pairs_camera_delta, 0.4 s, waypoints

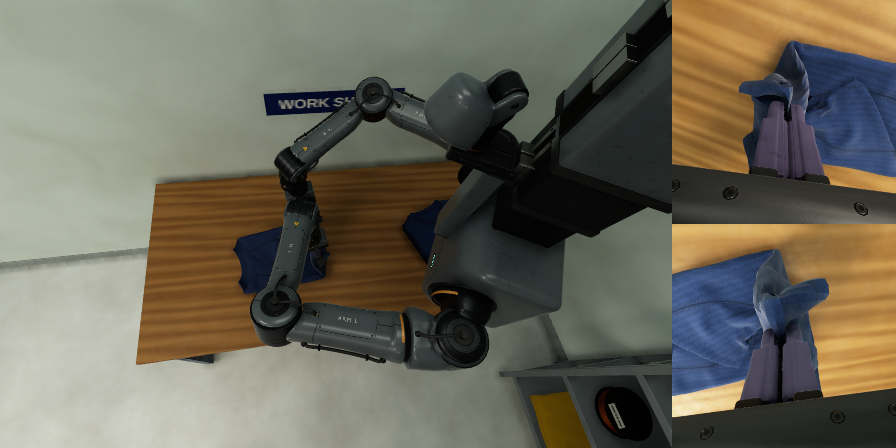R -115 -66 1160, 8 41 91, 96 -26 3, 7. L -68 93 1086, 8 40 91, -97 26 -3, 4. Base. Camera 1271, 8 -44 -89

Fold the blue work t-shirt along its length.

R: position x=+3 y=-1 z=+2 rotation rx=+0.1 ry=+0.2 rz=-0.1 grip=+1 | L: position x=+3 y=-1 z=+2 rotation rx=+0.1 ry=+0.1 rz=+0.0 grip=-4 | base forward=+2 left=+1 turn_left=+0.0
